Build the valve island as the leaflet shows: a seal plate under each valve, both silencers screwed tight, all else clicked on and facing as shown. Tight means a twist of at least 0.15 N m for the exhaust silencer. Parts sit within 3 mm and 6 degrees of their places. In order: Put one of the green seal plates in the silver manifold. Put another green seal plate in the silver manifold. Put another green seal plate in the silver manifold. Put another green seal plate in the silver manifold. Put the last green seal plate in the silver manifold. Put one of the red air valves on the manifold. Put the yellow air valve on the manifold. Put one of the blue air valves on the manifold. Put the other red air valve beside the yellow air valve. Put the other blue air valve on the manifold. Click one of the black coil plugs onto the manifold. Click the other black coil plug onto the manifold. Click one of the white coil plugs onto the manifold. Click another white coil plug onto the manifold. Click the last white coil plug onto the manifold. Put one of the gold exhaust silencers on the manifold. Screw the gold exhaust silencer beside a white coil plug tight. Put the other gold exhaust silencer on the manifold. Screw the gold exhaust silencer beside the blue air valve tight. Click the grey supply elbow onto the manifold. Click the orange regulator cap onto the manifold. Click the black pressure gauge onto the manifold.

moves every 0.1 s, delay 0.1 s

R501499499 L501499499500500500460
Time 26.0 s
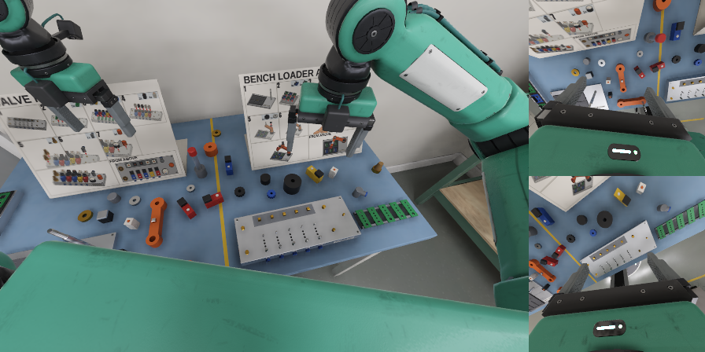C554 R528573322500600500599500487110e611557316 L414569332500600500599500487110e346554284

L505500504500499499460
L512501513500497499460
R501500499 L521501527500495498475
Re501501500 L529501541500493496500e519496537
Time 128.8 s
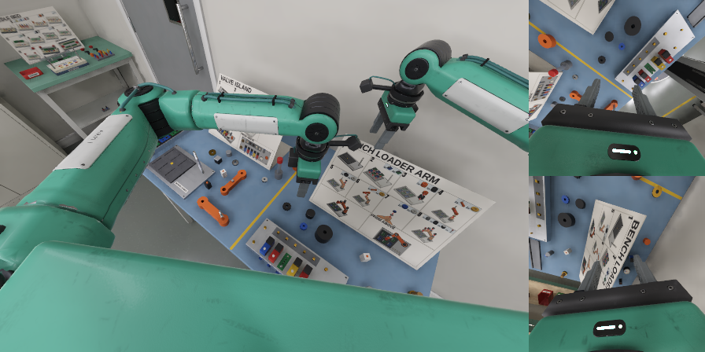C554 R583601360499600500514500599061e642555288 L524611326500600499486499401061e434566344

Re499471500
Re497469501
Re496468500
Re495469500
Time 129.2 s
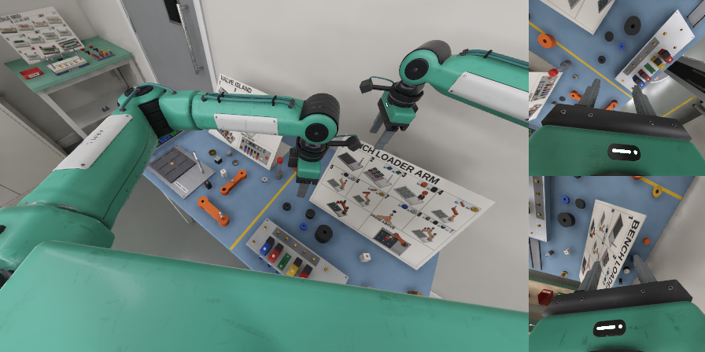C554 R583602360499600500514500599061e642542287 L525611326500600499486499401061e434566345

Re493470501
Re492470501
Re490471502
Re491476502
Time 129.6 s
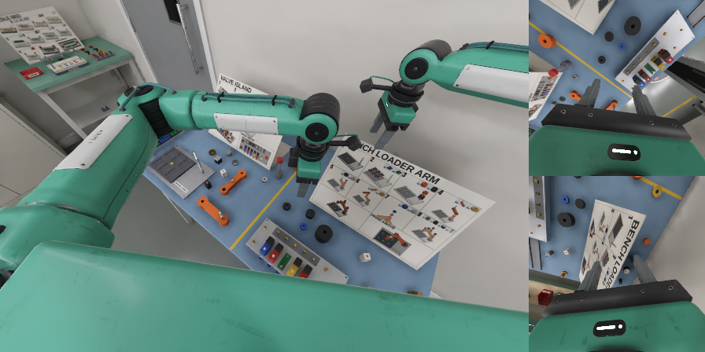C554 R583601360499600500514500599061e640532287 L525611326500600499486499401061e434566345

hold
hold
hold
R508500505500502500509 L491504502500493500473
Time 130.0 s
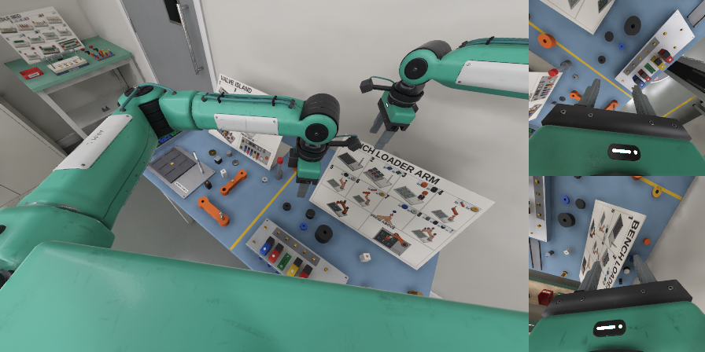C554 R583601360499600500514500599061e638526287 L525611326500600499486499401061e434566345

R517501511500503500500 L481509507500484500500
R529503519499505500500e499506504 L468516512500473500500
R537506525499505500500e498508506 L457522516500465500500
R538516523499504500500e498513508 L451527520500459500500
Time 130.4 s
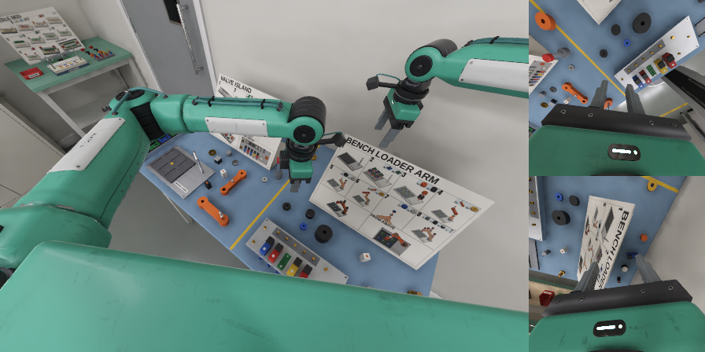C554 R593603367499600499519501598070e638528288 L515617330500600499516499401034e420571343

R534527518500502499500e498517509 L449528522501456500500
R530540510e499521509 L448527523501455501500
R527549504501502499500 L448526523500456500500
R524556499501503499500 L449526523500456500500
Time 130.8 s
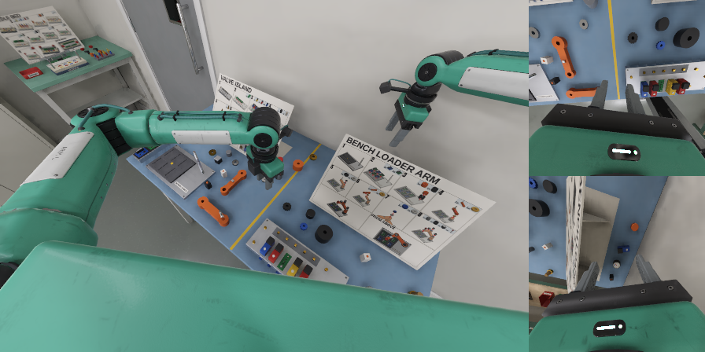C554 R607616373499600498522502598070e639537289 L494628339500600500572500431034e398577334

R522558498501503499500e500529507 L448527523500456500500
R520558497501503499500e498529508 L449527523500456500500
R518557497501503499500e496529509 L449527523501455501500
R514554498e494528509 L450527523501455501500
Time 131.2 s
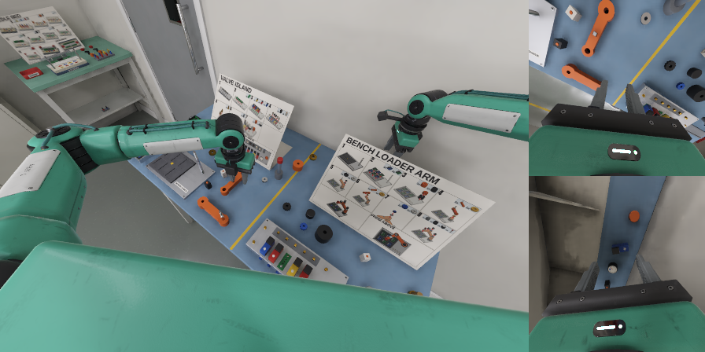C554 R616638373500600499526501597070e639546291 L475639349500600499598500481034e384581326

R510547499501501500500e492527511 L450527524500456500500
R505537500501501500500 L449527524500456500500e476505478
R502526499 L450526523501457500500e480503480
R500515499 L457522520501463500500
